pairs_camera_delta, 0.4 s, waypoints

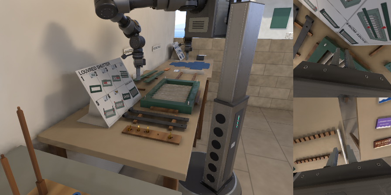R 405 -389 1800, 1 93 36, 34 -35 88, 27. L -51 -123 1099, 0 93 36, -14 -36 92, 15. Base. Camera 446, 0 -93 -37

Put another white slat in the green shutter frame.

R: position x=+59 y=+80 z=-2 rotation rx=+0.0 ry=+0.5 rz=+0.1 | L: position x=+0 y=+0 z=+0 | base forward=+0 left=+0 turn_left=+0.0
